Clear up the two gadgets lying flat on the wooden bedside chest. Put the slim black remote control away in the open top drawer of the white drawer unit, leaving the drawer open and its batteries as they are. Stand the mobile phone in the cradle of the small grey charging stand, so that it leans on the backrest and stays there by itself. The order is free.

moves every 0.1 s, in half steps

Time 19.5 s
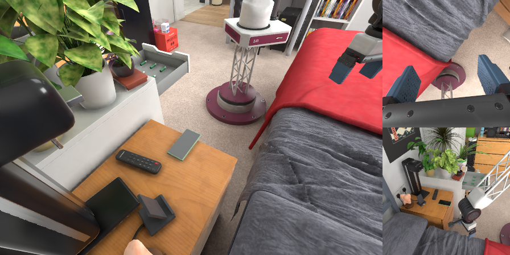C548 R610572358500600501403501478094e604409468

hold
R491500500500504500500
R477502497500508500500
R460502494500514500500
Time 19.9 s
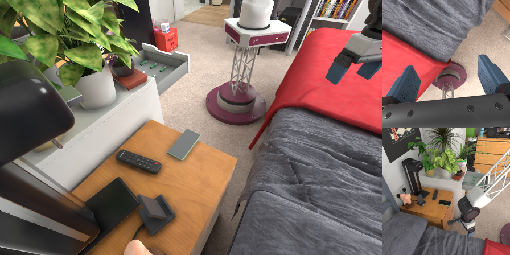C548 R606573357500600501402501482094e603409468

R444504490500520500500
R428506486500528500500
R413510480500534500500
R405510478500538500500
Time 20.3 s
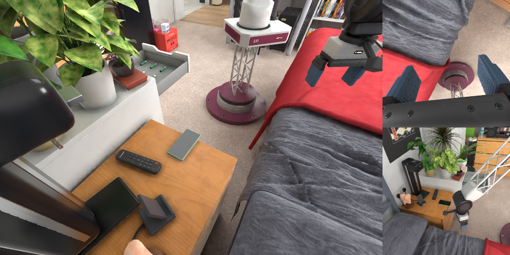C548 R590574354501600501400501503094e596411465

R401510481500538500500
R400504480500538500500
R396502478499538502500
R395502480499538502500
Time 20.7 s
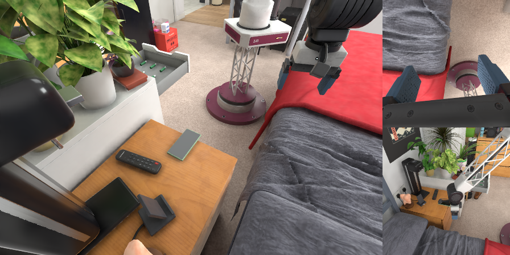C548 R571575350501600501404501527094e586414462

R394502481500538500500
R393502483500538500500
R391504482500536500500
R395510480500536500500
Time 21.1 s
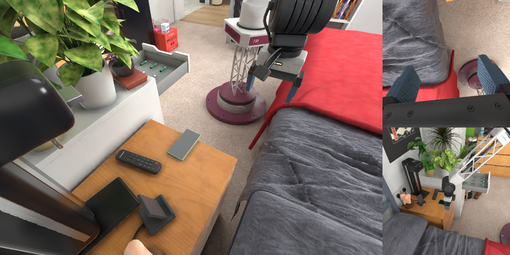C548 R546576346502600501417501555094e574418459

R399514477499538502500
R401514476499538502500
R400512478500538500500
R408508480500534500500
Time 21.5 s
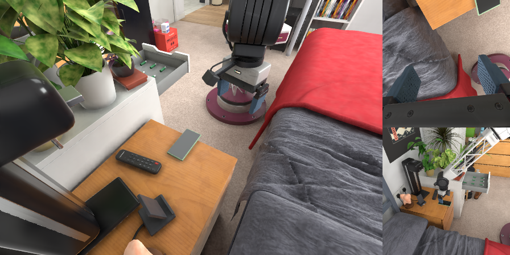C548 R524578342502600500435501576094e563424455

R420508484499530502500
R438506489499524502500
R453506495500516500500
R471502495500510500500
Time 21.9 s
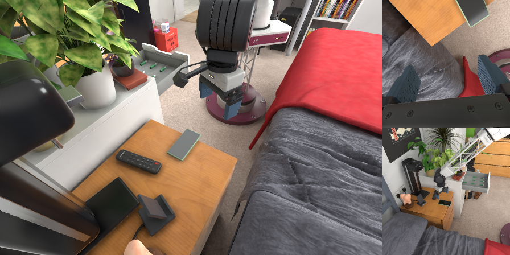C548 R512579340501600500448501585094e556428453

R488500498
hold
hold
R500502500
R490502497500504500500
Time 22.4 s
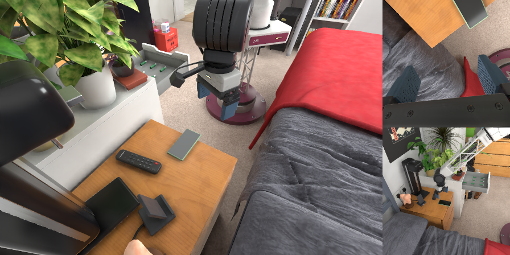C548 R511580340501600500449501586094e555428453

R481502494500510500500
R466504491500516500500
R454508489500522500500
R438510485500528500500
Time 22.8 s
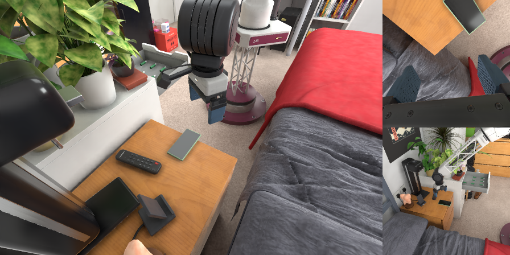C548 R503581338501600500461501592094e552431451

R427516483500534500500
R421524482500536500500
R421530482499536502500
R420534484499536502500
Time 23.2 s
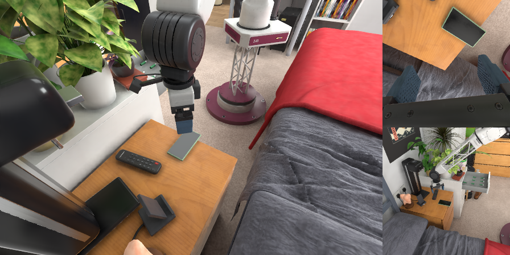C548 R487586334501600500486501599094e543439447

R422536485500536500500
R421538487500536500500
R425542487499534502500
R429548489499532502500
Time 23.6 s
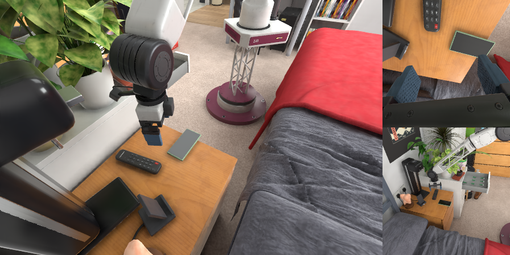C548 R471594332500600499512500599094e533450443

R434552492500530500500
R441560495500528500500
R447564497499524502500
R456562497497520501500
